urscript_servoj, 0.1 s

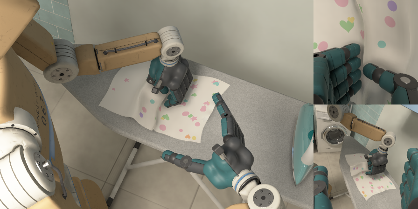R joints 20 31 91 104 -98 -3, 460 -152 1205, -14 93 -34, 90 26 34, 156, tips 0 -96 181, 43 93 184, 14 93 184, -14 93 184, -43 93 184. L joints 24 -2 73 0 -94 -38, 530 164 903, 3 -2 -100, -70 71 -3, 3, tips 0 8 172, 43 -21 181, 14 -21 181, -14 -21 181, -43 -21 181. Torso joints 740. Camera 113 -587 2240, 23 46 -86, 92 -38 5
servoj([0.3497, 0.5476, 1.5848, 1.8223, -1.7116, -0.0574]) # right
rq_move(0) # right
set_thumb([0.000, -0.096, 0.181]) # right
set_index([0.043, 0.093, 0.184]) # right
set_middle([0.014, 0.093, 0.184]) # right
set_ring([-0.014, 0.093, 0.184]) # right
set_little([-0.043, 0.093, 0.184]) # right
servoj([0.4150, -0.0406, 1.2740, 0.0031, -1.6354, -0.6603]) # left
rq_move(250) # left
set_thumb([0.000, 0.008, 0.172]) # left
set_index([0.043, -0.021, 0.181]) # left
set_middle([0.014, -0.021, 0.181]) # left
set_ring([-0.014, -0.021, 0.181]) # left
set_little([-0.043, -0.021, 0.181]) # left
set_torso([0.740])

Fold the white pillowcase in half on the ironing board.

servoj([0.3494, 0.5479, 1.5859, 1.8224, -1.7113, -0.0567]) # right
servoj([0.4049, -0.0390, 1.2783, -0.0039, -1.6411, -0.6640]) # left
rq_move(255) # left
set_thumb([0.000, 0.001, 0.171]) # left
set_index([0.043, -0.015, 0.180]) # left
set_middle([0.014, -0.015, 0.180]) # left
set_ring([-0.014, -0.015, 0.180]) # left
set_little([-0.043, -0.015, 0.180]) # left
